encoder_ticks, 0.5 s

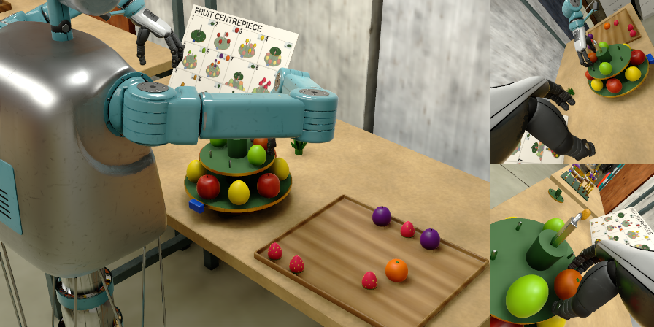R joints 84 36 -96 89 98 -44 -26, 499 -88 1003, 0 0 -100, 31 95 0, 58, tips 15 10 125, 21 83 125, 4 83 125. L joints 62 57 -42 108 90 -78 -16, 459 237 1142, 0 0 -100, -53 85 -1, 70, tips 15 -4 125, 21 -89 125, 4 -90 126. Torso joints 407. Base. Camera -697 -1176 1897, 62 60 -51, 69 -73 -2
2998,2458,958,3055,3165,1550,1748,58,15,10,125,21,83,125,4,83,125,2748,2699,1568,3277,3067,1163,1870,70,15,-4,125,21,-89,125,4,-90,126,407,0,0,2048

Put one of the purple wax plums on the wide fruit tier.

3050,2516,984,3097,3166,1504,1805,58,16,10,125,21,83,125,4,82,125,2748,2698,1568,3277,3067,1162,1870,70,15,-4,125,21,-88,125,4,-89,126,407,0,0,2048
